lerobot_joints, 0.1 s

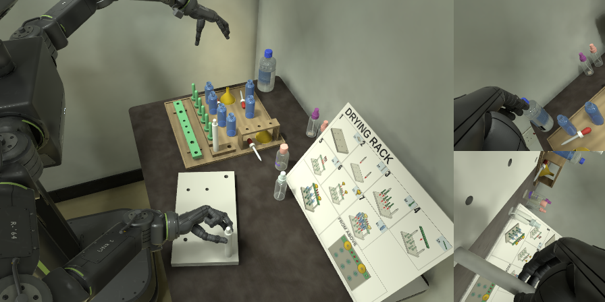R joints 85 88 -123 133 -34 -53 36, 473 -361 118, 74 -61 -28, 64 77 4, 12, tips 12 25 105, 20 49 105, 5 51 105, -9 36 47, -18 35 43. L joints 99 59 -84 105 70 -69 50, 581 243 264, 10 -9 -99, -99 1 -10, 81, tips 13 10 103, 18 -89 104, 3 -90 105, -11 -90 102, -24 -88 86. Torso joints 633. Base. Camera 383 -762 875, 15 65 -75, 97 -24 -1
{"right_j1.pos": 85.4, "right_j2.pos": 87.9, "right_j3.pos": -123.0, "right_j4.pos": 133.4, "right_j5.pos": -33.9, "right_j6.pos": -52.7, "right_j7.pos": 36.2, "right_grip.pos": 15, "right_thumb_x.pos": 12.0, "right_thumb_y.pos": 25.1, "right_thumb_z.pos": 104.6, "right_index_x.pos": 19.8, "right_index_y.pos": 49.1, "right_index_z.pos": 104.9, "right_middle_x.pos": 4.7, "right_middle_y.pos": 51.0, "right_middle_z.pos": 105.0, "right_ring_x.pos": -8.6, "right_ring_y.pos": 35.7, "right_ring_z.pos": 47.1, "right_little_x.pos": -18.2, "right_little_y.pos": 35.1, "right_little_z.pos": 42.8, "left_j1.pos": 98.8, "left_j2.pos": 59.4, "left_j3.pos": -84.3, "left_j4.pos": 105.1, "left_j5.pos": 69.5, "left_j6.pos": -68.6, "left_j7.pos": 50.3, "left_grip.pos": 100, "left_thumb_x.pos": 12.6, "left_thumb_y.pos": 10.3, "left_thumb_z.pos": 103.3, "left_index_x.pos": 17.7, "left_index_y.pos": -89.1, "left_index_z.pos": 104.2, "left_middle_x.pos": 3.3, "left_middle_y.pos": -89.6, "left_middle_z.pos": 105.2, "left_ring_x.pos": -10.5, "left_ring_y.pos": -90.1, "left_ring_z.pos": 102.1, "left_little_x.pos": -23.7, "left_little_y.pos": -87.9, "left_little_z.pos": 85.7, "t1.pos": 633.1, "forward.pos": 0.0, "left.pos": 0.0, "turn_left.pos": 0.0}

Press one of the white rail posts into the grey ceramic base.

{"right_j1.pos": 85.6, "right_j2.pos": 88.1, "right_j3.pos": -122.8, "right_j4.pos": 133.6, "right_j5.pos": -33.7, "right_j6.pos": -52.5, "right_j7.pos": 35.9, "right_grip.pos": 0, "right_thumb_x.pos": 18.0, "right_thumb_y.pos": 41.3, "right_thumb_z.pos": 99.4, "right_index_x.pos": 18.3, "right_index_y.pos": 41.7, "right_index_z.pos": 102.2, "right_middle_x.pos": 5.3, "right_middle_y.pos": 45.1, "right_middle_z.pos": 102.5, "right_ring_x.pos": -8.7, "right_ring_y.pos": 35.9, "right_ring_z.pos": 46.8, "right_little_x.pos": -17.7, "right_little_y.pos": 34.2, "right_little_z.pos": 43.4, "left_j1.pos": 98.8, "left_j2.pos": 59.5, "left_j3.pos": -84.3, "left_j4.pos": 105.2, "left_j5.pos": 69.5, "left_j6.pos": -68.5, "left_j7.pos": 50.3, "left_grip.pos": 100, "left_thumb_x.pos": 12.6, "left_thumb_y.pos": 10.3, "left_thumb_z.pos": 103.3, "left_index_x.pos": 17.7, "left_index_y.pos": -89.1, "left_index_z.pos": 104.2, "left_middle_x.pos": 3.3, "left_middle_y.pos": -89.6, "left_middle_z.pos": 105.2, "left_ring_x.pos": -10.5, "left_ring_y.pos": -90.1, "left_ring_z.pos": 102.1, "left_little_x.pos": -23.7, "left_little_y.pos": -87.9, "left_little_z.pos": 85.7, "t1.pos": 633.2, "forward.pos": 0.0, "left.pos": -0.2, "turn_left.pos": 0.0}
